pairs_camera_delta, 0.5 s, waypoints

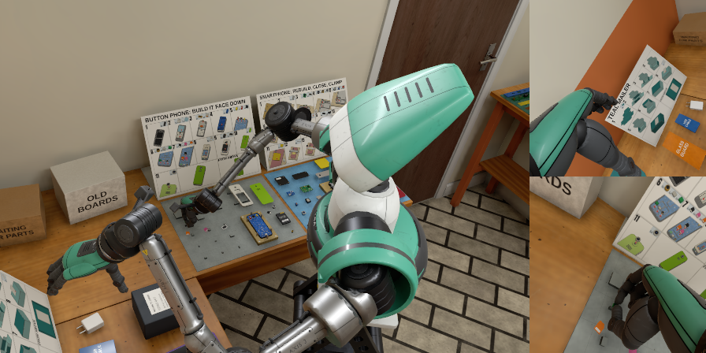R -264 155 1726, -20 76 62, -42 -64 64, 0, tips 18 36 106, 19 54 108, 7 44 64, -10 41 58, -21 40 52. L -326 201 960, -10 76 64, 99 13 0, 96, tips 15 12 123, 21 -106 124, 4 -106 125, -13 -107 122, -28 -104 102. Base. Camera 2098, 11 -76 -64

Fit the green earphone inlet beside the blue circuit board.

R: position x=+21 y=-10 z=-13 thumb thumb_x=+1 thumb_y=+5 thumb_z=-2 index index_x=+1 index_y=-4 index_z=-2 middle middle_x=+0 middle_y=+1 middle_z=-2 ring ring_x=+0 ring_y=+1 ring_z=-1 little little_x=+0 little_y=+1 little_z=-1 | L: position x=+0 y=+0 z=+0 | base forward=+0 left=+0 turn_left=+0.0
